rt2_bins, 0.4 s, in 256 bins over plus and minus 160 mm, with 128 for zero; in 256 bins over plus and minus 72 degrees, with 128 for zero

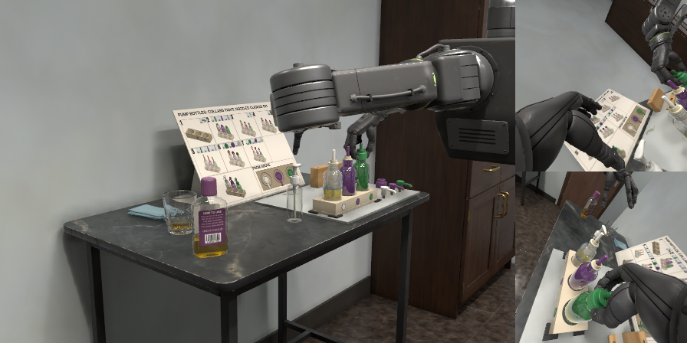R 441 -128 141, -1 -3 -100, 52 85 -3, 24, tips 9 21 104, 20 57 105, 5 58 105, -8 34 49, -18 34 44. L 475 136 220, 48 -43 -77, -57 51 -64, 80, tips 13 7 104, 18 -86 105, 3 -85 106, -11 -86 103, -24 -86 87. Base. Camera -310 1153 397, 65 -73 -20, -75 -66 -1

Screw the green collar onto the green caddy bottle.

0 129 128 128 128 128 50 221 129 139 124 127 120 126 128 121 126 128 129 129 128 128 129 128 128 128 128 128 128 2 128 128 128 128 128 128 128 128 128 128 128 128 128 128 128 128 128 128
